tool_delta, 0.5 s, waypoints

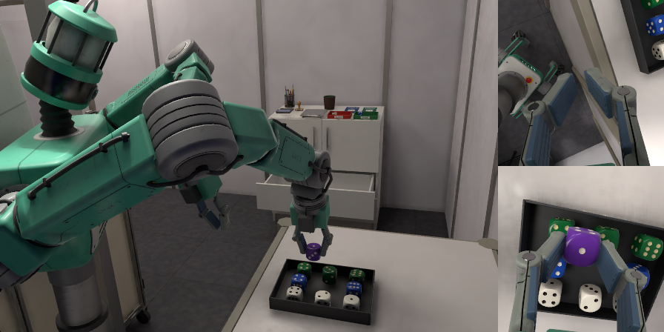R 111 490 808, 8 97 24, 94 0 -33, 30. L -89 429 829, 31 94 11, 85 -22 -47, 11. Base. Camera 1594, -2 34 94, 100 6 0

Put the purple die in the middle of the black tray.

R449534504500500500471 L429528507498504488500 B500500500
